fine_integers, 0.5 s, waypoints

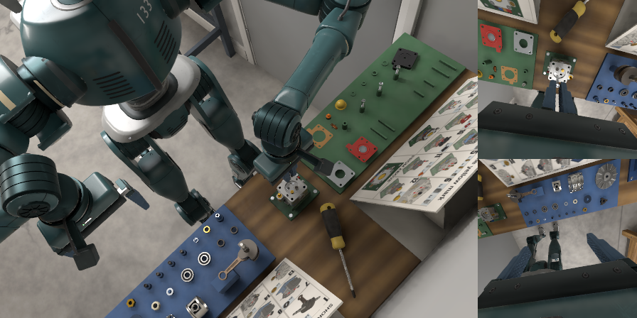R 348 -229 298, 0 0 -100, 0 -100 0, 110. L 434 74 131, 0 0 -100, 0 -100 0, 8. Base. Camera 692 -94 888, -42 14 -89, 66 72 -20
34783,-22935,29786,-31404,16,1,11000,43417,7387,13135,31396,-31,-3,766,0,0,0

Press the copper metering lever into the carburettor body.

34782,-22929,29786,-31402,12,1,11000,43015,11350,14020,31452,-79,-23,0,-43,9,3
